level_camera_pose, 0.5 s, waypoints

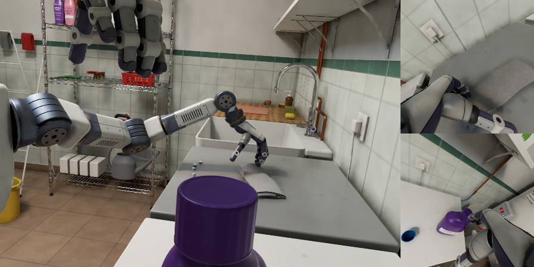R -85 8 315, 0 100 0, 77 0 -63, 96, tips 15 -12 123, 21 106 124, 4 106 125, -13 107 122, -28 104 102. L 196 338 1016, 0 99 -11, -100 0 -1, 78, tips 74 26 101, 21 -67 125, 4 -67 125, -13 -68 122, -27 -70 109. Base. Camera 1228, 2 24 97, 100 -7 0
R479502329500600500577500437096t500500500i500500500m500500500r500500500l500500500 L549585504500599489400500499078t500500500i500500500m500500500r500500500l500500500 B500500500

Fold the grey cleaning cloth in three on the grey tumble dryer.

L548579504495600495401495513078m500501500
